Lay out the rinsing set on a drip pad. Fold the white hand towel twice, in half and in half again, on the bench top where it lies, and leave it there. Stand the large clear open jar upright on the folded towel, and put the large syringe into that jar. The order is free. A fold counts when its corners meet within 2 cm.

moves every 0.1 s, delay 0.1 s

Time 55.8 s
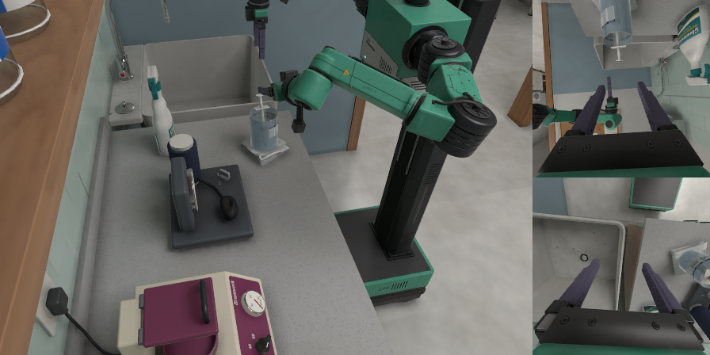C544 R494656562499600501521501402078e543601614 L504639478469547583406500465058e594617408

hold
hold
hold
hold
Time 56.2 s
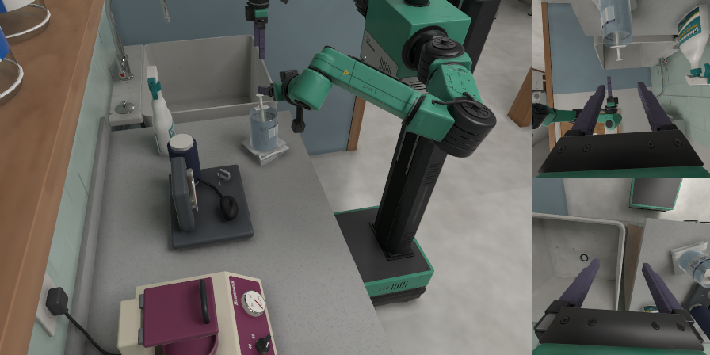C544 R494656562499600501521501402078e543601614 L504638478469547583406500465058e594617408

hold
hold
hold
hold
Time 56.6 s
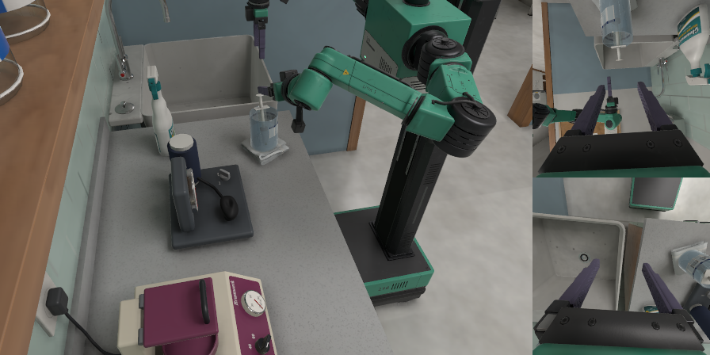C544 R494656562499600501521501402078e543601614 L504638478469547583406500465058e594617408

done
